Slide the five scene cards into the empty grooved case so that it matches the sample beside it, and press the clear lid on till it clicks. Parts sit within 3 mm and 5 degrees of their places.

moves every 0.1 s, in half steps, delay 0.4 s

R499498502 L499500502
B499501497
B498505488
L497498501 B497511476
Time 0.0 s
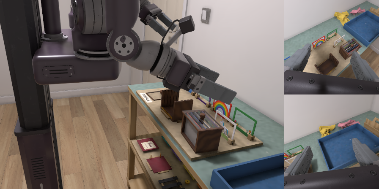C524 R546548369593538503503502400094e484460383 L531540493575556466454508411094e460444506

B495516465
B494520454
B493525444
B492528438
B491531431
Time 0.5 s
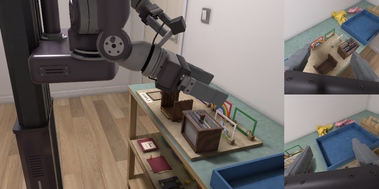C524 R540549366593538499497502400094e480460383 L532540490573556462449508414094e461444508

B491532427
B490533425
B490534424
B491533426
B491531430
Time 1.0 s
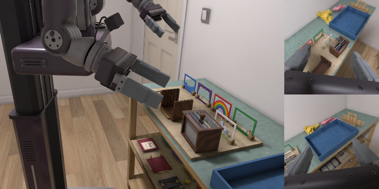C524 R509548360590538477474502403094e457460390 L530540483562556446431508428094e465444515

B492529435
R502500500 B493525443
B493522451
B494517462
B496512473
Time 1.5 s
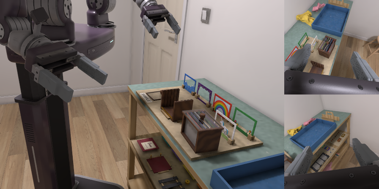C524 R472548363580537453448502414094e430460405 L526540474545556431414508450094e473444523

B498507484
hold
hold
hold
hold
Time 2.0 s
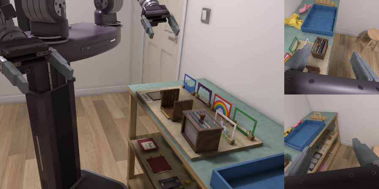C524 R453548368572537441436502423094e416460418 L524540471534556424407508464094e479444527

hold
L522514511501500502497
L547532515503500503485
L567546521503500503500
L579552524504500505487
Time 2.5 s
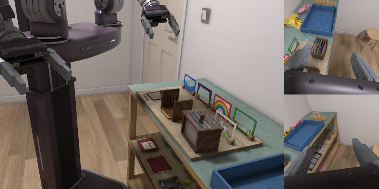C524 R453549368571538441436502424094e415460419 L524540470533556424407508464094e480444527

L584556526506500504500
L583556529506500504487
L581556530506500504500
L580556528506498504488
L580558528506498504500
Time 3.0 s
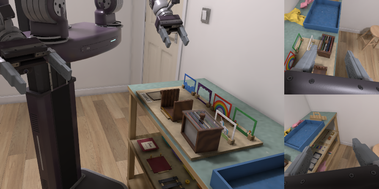C524 R453549368571538441436502424094e415460419 L540551474531560426406505465066e496450525

L580558528505498502489
L580560528507498501500
L578562529508500503500
L578562527506500504500
L577562525506498504500
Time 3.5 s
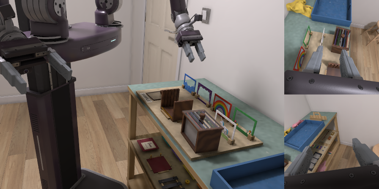C524 R453548368571538441436502424094e415460419 L562567481527565429406503466030e518464527

L575566526505498502500
L570570524505498502500
L556568521505498502500
L540562514
L523544508
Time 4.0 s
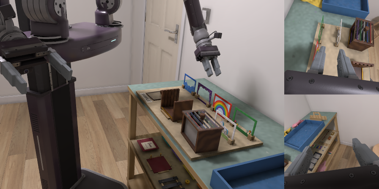C524 R453548368571538441436502424094e415460419 L584586488523569432405500467030e534483531

L506524504501498497500
L498508501
hold
hold
hold
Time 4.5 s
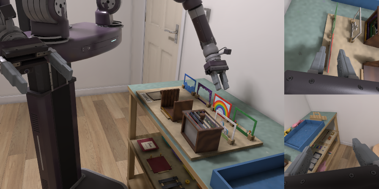C524 R453548368571538441436502424094e415460419 L595602491522571434406499467030e542503533

hold
hold
L498496501
hold
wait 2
L499514492500500500493
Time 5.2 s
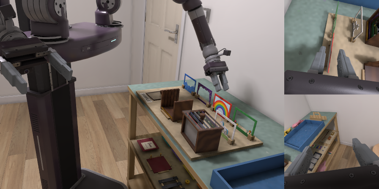C524 R453548368571538441436502424094e415460419 L595603491523572434406500467030e542504533

L502528484500500500485
L505536481
L505536481499500498497
L503530486
L501520493
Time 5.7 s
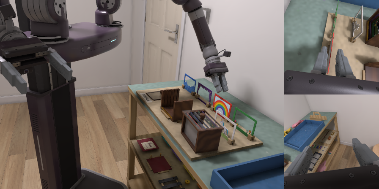C524 R453548368571538441436502424094e415460419 L595605490523572434406500467015e542505532

L501510497
hold
L498498501
L498498501500500500488
L498498501
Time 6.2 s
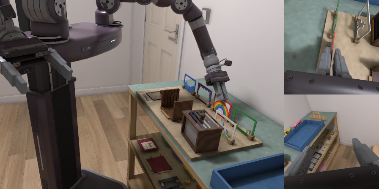C524 R453548368571538441436502424094e415460419 L597613486523571434406500467012e543514529

hold
hold
hold
hold
L498470501
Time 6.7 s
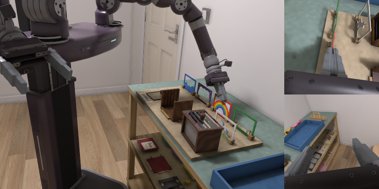C524 R453548368571538441436502424094e415460419 L597613486523571434406500467001e543515529

L494440500
L473426502
L448426504
L426430504
L415440504
L409448504
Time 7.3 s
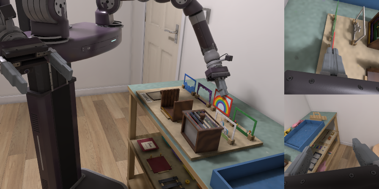C524 R453548368571538441436502424094e415460419 L596605486524571434406500467001e543509529

L406454503
L403460505
L403468505
Re501500502 L412484505e475468502
L426500504
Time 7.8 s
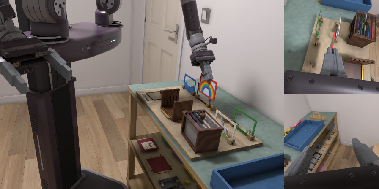C524 R453548368571538441436502424094e415460419 L575589488524572434406501466001e534485530

L458514502
L486520502
L498512501
L498502501
hold
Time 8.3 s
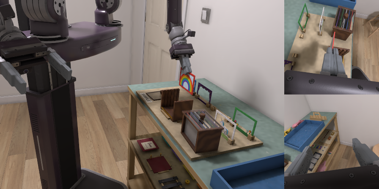C524 R453548368571538441436502424094e416460419 L553584489524572434406501466001e525474530

hold
L500500504
L499504507
L500508504
L499510503
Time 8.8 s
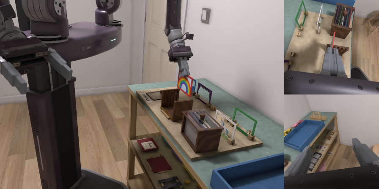C524 R453548368571538441436502424094e416460419 L552586489523572434406500467001e526477530

L498514501
L500524500
L500544500
L499564503
L499572503
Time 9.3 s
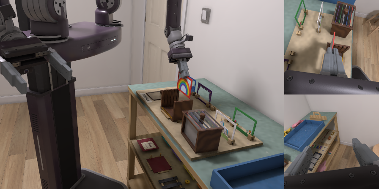C524 R453548368571538441436502424094e416460419 L552589490523572434406500467001e527478531

L499570503
L499552503500500500500
L498532501500500500514
L498516501500498500507
hold
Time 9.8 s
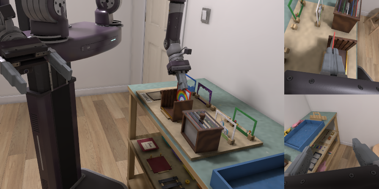C524 R453548368571538441436502424094e416460419 L552605490523572434406500467001e532492530

hold
hold
hold
L498472501
L499446507500500500503
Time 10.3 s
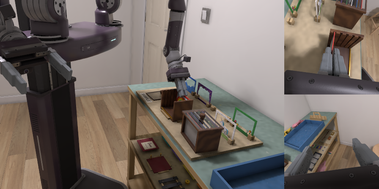C524 R453548368571538441436502424094e416460419 L552611490523571434406499467007e534500530

L507440534503500501500
L515448563503502501506
L520462582503502503500
L524476596505500502506
L524484598505500502500
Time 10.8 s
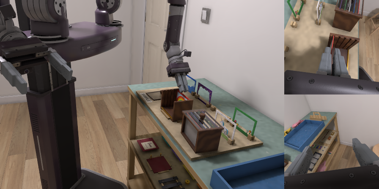C524 R453549368571538441436502424094e416460419 L553604492523572434406500466009e533494531

L524488598506500504506
L525492600508500503500
L525496600507500501500
L525500600507500501500
L525502600508500503500
